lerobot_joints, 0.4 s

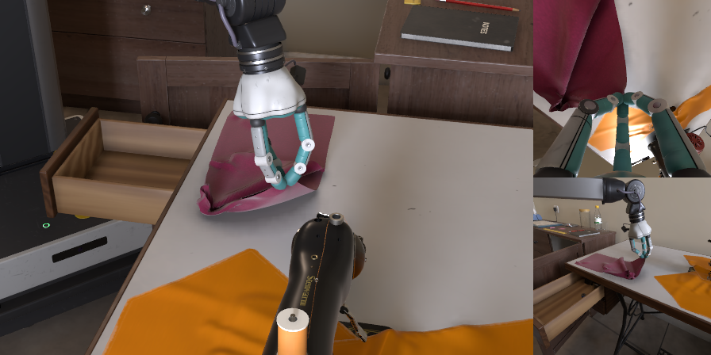R joints -2 260 262 0 -73 2, 1083 40 836, 29 1 -96, 96 0 29, 0, tips 0 -6 148, 7 5 147, -8 6 147. Torso joints 591. Camera 1883 -502 1458, -71 46 -54, 54 84 0
{"j1.pos": -2.2, "j2.pos": 260.3, "j3.pos": 261.9, "j4.pos": 0.1, "j5.pos": -73.0, "j6.pos": 2.0, "grip.pos": 0, "thumb_x.pos": 0.0, "thumb_y.pos": -6.2, "thumb_z.pos": 147.5, "index_x.pos": 7.1, "index_y.pos": 5.3, "index_z.pos": 146.7, "middle_x.pos": -7.7, "middle_y.pos": 5.7, "middle_z.pos": 147.2, "t1.pos": 590.9}

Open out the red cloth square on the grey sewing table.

{"j1.pos": -2.2, "j2.pos": 260.1, "j3.pos": 261.6, "j4.pos": 0.1, "j5.pos": -73.0, "j6.pos": 2.0, "grip.pos": 0, "thumb_x.pos": 0.0, "thumb_y.pos": 0.5, "thumb_z.pos": 144.4, "index_x.pos": 1.1, "index_y.pos": 0.8, "index_z.pos": 142.8, "middle_x.pos": -0.8, "middle_y.pos": 0.4, "middle_z.pos": 143.2, "t1.pos": 572.8}
